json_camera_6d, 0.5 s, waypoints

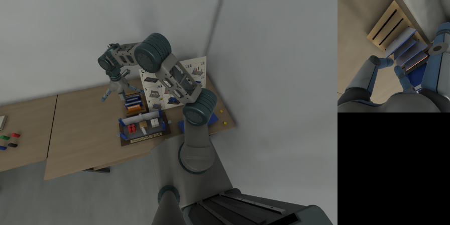R -286 -96 806, -2 56 83, 28 80 -53, 9, tips 0 -14 157, 124 0 138, 0 14 158, -124 0 138. Base. Head -17 62. Camera 785, 0 -47 -88
{"arm": {"position": [-0.286, -0.096, 0.806], "rotation": [0.960, -0.221, 0.175, 0.280, 0.802, -0.528], "gripper": 0.009, "thumb": [0.000, -0.014, 0.157], "index": [0.124, 0.000, 0.138], "middle": [0.000, 0.014, 0.158], "ring": [-0.124, 0.000, 0.138]}, "base": [0.000, 0.000, 0.000], "head": [-0.295, 1.081]}

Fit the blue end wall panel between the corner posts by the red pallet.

{"arm": {"position": [-0.268, -0.086, 0.832], "rotation": [0.961, -0.216, 0.173, 0.275, 0.802, -0.529], "gripper": 0.009, "thumb": [0.000, -0.014, 0.157], "index": [0.124, 0.000, 0.138], "middle": [0.000, 0.014, 0.158], "ring": [-0.124, 0.000, 0.138]}, "base": [0.000, 0.000, 0.000], "head": [-0.292, 1.081]}
